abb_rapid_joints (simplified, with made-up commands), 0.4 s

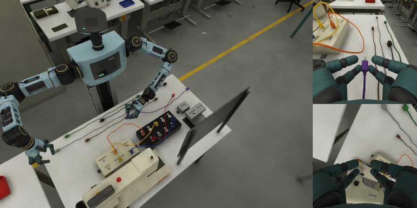R joints 94 101 -82 98 100 -89 -127, 389 -521 297, 21 15 -97, -57 82 0, 20, tips 19 -19 109, 19 18 108, -19 21 131, -19 -21 131. L joints 52 54 -97 117 -73 17 -154, 324 -5 94, 3 -87 -50, -100 -3 0, 24, tips 19 20 109, 19 -20 109, -19 -13 130, -19 14 129. Torso joints 760. Base. Camera 959 -329 1306, -41 38 -83, 61 79 6
T_ROB_R: MoveAbsJ [93.8,101.2,-82.4,98.3,100.1,-89.2,-126.8], v10, fine, tool0;
T_ROB_R: g_MoveTo 20.0;
T_ROB_R: Set_thumb [18.6,-18.7,108.8];
T_ROB_R: Set_index [18.6,17.5,107.7];
T_ROB_R: Set_middle [-18.6,20.9,131.1];
T_ROB_R: Set_ring [-18.6,-21.3,131.1];
T_ROB_L: MoveAbsJ [51.7,54.4,-97.1,117.2,-73.5,16.7,-153.6], v10, fine, tool0;
T_ROB_L: g_MoveTo 23.7;
T_ROB_L: Set_thumb [18.6,19.8,109.2];
T_ROB_L: Set_index [18.6,-20.1,109.3];
T_ROB_L: Set_middle [-18.6,-13.3,129.6];
T_ROB_L: Set_ring [-18.6,13.6,129.0];
Set_torso [760.2];
Set_base [0.0,0.0,0.0];

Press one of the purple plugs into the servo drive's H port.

T_ROB_R: MoveAbsJ [93.8,101.2,-82.4,98.3,100.0,-89.2,-126.8], v10, fine, tool0;
T_ROB_R: g_MoveTo 20.7;
T_ROB_R: Set_thumb [18.6,-18.8,108.8];
T_ROB_R: Set_index [18.6,17.5,108.5];
T_ROB_R: Set_middle [-18.6,20.9,131.2];
T_ROB_R: Set_ring [-18.6,-21.4,131.0];
T_ROB_L: MoveAbsJ [52.2,56.6,-96.1,119.2,-72.4,18.2,-153.9], v40, fine, tool0;
T_ROB_L: g_MoveTo 23.4;
T_ROB_L: Set_thumb [18.6,19.9,109.2];
T_ROB_L: Set_index [18.6,-19.7,109.3];
T_ROB_L: Set_middle [-18.6,2.4,122.7];
T_ROB_L: Set_ring [-18.6,-2.0,122.2];
Set_base [-0.1,0.1,0.0];
